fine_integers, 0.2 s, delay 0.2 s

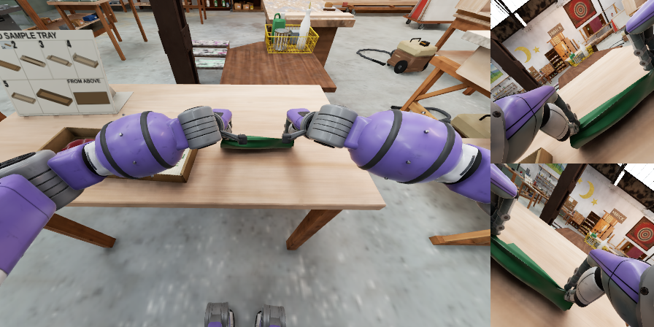R 582 -121 911, 27 3 -96, 95 13 28, 0, tips 14 35 125, 22 49 125, 3 49 126, -13 47 121. L 573 80 910, 28 0 -96, -96 5 -28, 0, tips 15 -42 123, 22 -50 125, 2 -47 125, -13 -47 122. Base. Camera 171 3 1275, 62 3 -79, 4 -100 0
58158,-12062,91072,19381,22073,3030,0,1425,3479,12495,2197,4913,12532,275,4936,12616,-1291,4687,12141,57289,8002,90983,-20173,21164,-2954,0,1528,-4173,12343,2217,-4954,12543,233,-4712,12536,-1272,-4692,12206,0,0,0

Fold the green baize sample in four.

54925,-12092,89140,19085,21735,3548,0,1914,7065,10830,1864,2914,11497,461,3872,11996,-1285,4671,12133,53984,7902,89081,-19891,20883,-3391,0,1938,-7017,10887,1887,-3099,11607,509,-3775,12029,-1273,-4686,12207,1,-5,0
